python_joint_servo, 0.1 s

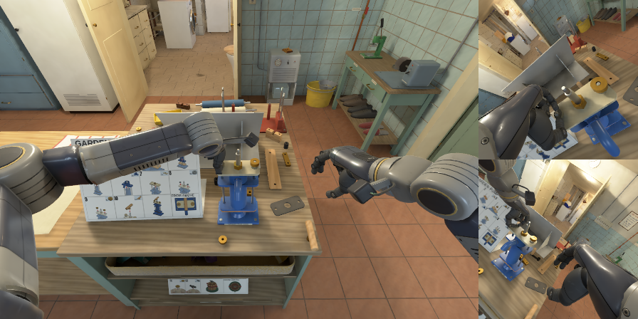R joints 74 64 -69 126 60 -70 28, 458 -197 330, 25 18 -95, 92 26 29, 46, tips 15 16 124, 24 77 126, 6 78 125, -10 40 66, -21 39 59. L joints 23 87 -90 85 53 -73 67, 588 57 246, 0 0 -100, -100 0 0, 7, tips 18 -32 106, 19 -62 107, 6 -44 64, -10 -42 57, -22 -41 52. Torso joints 670. Base. Head 0 43. Camera 117 -1 717, 73 0 -68, 0 -100 0
right.servo_j([1.289, 1.125, -1.201, 2.208, 1.046, -1.224, 0.490])
right.gripper.move(0.046)
right.move_thumb(0.015, 0.016, 0.124)
right.move_index(0.024, 0.077, 0.126)
right.move_middle(0.006, 0.078, 0.125)
right.move_ring(-0.010, 0.040, 0.066)
right.move_little(-0.021, 0.039, 0.059)
left.servo_j([0.410, 1.522, -1.575, 1.489, 0.932, -1.272, 1.176])
left.gripper.move(0.007)
left.move_thumb(0.018, -0.032, 0.106)
left.move_index(0.019, -0.062, 0.107)
left.move_middle(0.006, -0.044, 0.064)
left.move_ring(-0.010, -0.042, 0.057)
left.move_little(-0.022, -0.041, 0.052)
torso.move(0.670)
base.move(0.000, 0.000, 0.000)
head.move(0.001, 0.750)

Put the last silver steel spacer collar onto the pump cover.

left.servo_j([0.408, 1.519, -1.578, 1.490, 0.927, -1.272, 1.180])
left.gripper.move(0.000)
left.move_thumb(0.018, -0.033, 0.105)
left.move_index(0.019, -0.057, 0.105)
left.move_middle(0.006, -0.045, 0.064)
left.move_ring(-0.011, -0.042, 0.057)
left.move_little(-0.021, -0.041, 0.052)
